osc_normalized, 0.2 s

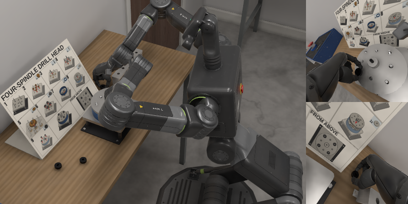R 544 -114 20, 0 1 -100, 99 -17 0, 11, tips 15 28 124, 15 65 126, 6 45 63, -10 43 56, -22 41 51. L 406 118 131, 0 0 -100, -86 -50 0, 3, tips 0 -34 125, 30 -59 126, 7 -44 70, -10 -42 61, -22 -41 56. Camera -45 1357 1391, 17 -71 -68, -97 -23 0

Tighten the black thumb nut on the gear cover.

[0.000, 0.000, 0.000, 0.000, 0.000, 0.000, 1.00, 0.000, 0.000, 0.000, 0.000, 0.000, 0.000, 0.000, 0.000, 0.000, 0.000, 0.000, 0.000, 0.000, 0.000, 0.000, 0.000, 0.000, 0.000, 0.000, 0.000, 0.000, 0.87, 0.002, 0.021, 0.000, 0.002, -0.023, -0.001, 0.000, 0.000, 0.000, 0.000, 0.000, 0.000, 0.000, 0.000, 0.000]
